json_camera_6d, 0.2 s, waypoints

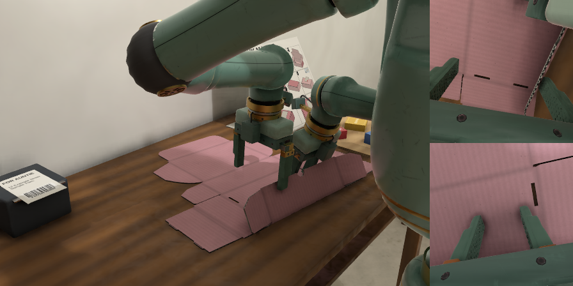R 185 68 1001, -23 77 60, 75 -25 61, 50. L 90 57 903, -3 91 41, 65 33 -69, 110. Base. Camera 463, 0 -92 -38
{"right": {"position": [0.185, 0.068, 1.001], "rotation": [-0.619, -0.589, 0.520, 0.752, -0.252, 0.609], "gripper": 0.050}, "left": {"position": [0.090, 0.057, 0.903], "rotation": [0.759, -0.247, 0.602, 0.650, 0.327, -0.686], "gripper": 0.110}, "base": [0.000, 0.000, 0.000]}

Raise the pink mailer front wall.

{"right": {"position": [0.186, 0.076, 1.005], "rotation": [-0.623, -0.584, 0.520, 0.749, -0.254, 0.612], "gripper": 0.050}, "left": {"position": [0.098, 0.057, 0.893], "rotation": [0.759, -0.246, 0.603, 0.651, 0.326, -0.686], "gripper": 0.110}, "base": [0.000, 0.000, 0.000]}
